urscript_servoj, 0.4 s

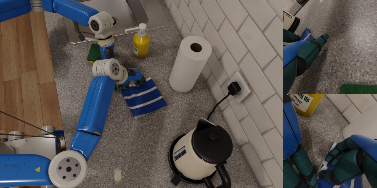R joints 68 26 -60 86 -138 76 -124, 635 53 19, -2 -1 -100, 97 24 -2, 25, tips 16 32 125, 21 72 125, 4 72 125. L joints 48 55 -45 98 90 -68 -34, 554 148 -1, -2 6 -100, -25 97 6, 30, tips 56 -104 74, 27 -144 97, 4 -154 102. Torso joints 598. Base. Camera 528 -405 829, 15 45 -88, 98 -20 7
servoj([1.1915, 0.4453, -1.0453, 1.4968, -2.4123, 1.3267, -2.1650]) # right
rq_move(189) # right
set_thumb([0.016, 0.032, 0.125]) # right
set_index([0.021, 0.072, 0.125]) # right
set_middle([0.004, 0.072, 0.125]) # right
servoj([0.8403, 0.9671, -0.7767, 1.7132, 1.5704, -1.1883, -0.5879]) # left
rq_move(176) # left
set_thumb([0.056, -0.104, 0.074]) # left
set_index([0.027, -0.144, 0.097]) # left
set_middle([0.004, -0.154, 0.102]) # left
set_torso([0.598])
set_base([0.000, 0.000, 0.0000])

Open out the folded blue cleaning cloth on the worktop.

servoj([1.1913, 0.4443, -1.0458, 1.4939, -2.4120, 1.3255, -2.1662]) # right
rq_move(217) # right
set_thumb([0.017, 0.043, 0.124]) # right
set_middle([0.005, 0.072, 0.125]) # right
servoj([0.8442, 0.9647, -0.7806, 1.7099, 1.5677, -1.1932, -0.5869]) # left
rq_move(180) # left
set_index([0.027, -0.143, 0.097]) # left
set_middle([0.004, -0.151, 0.104]) # left
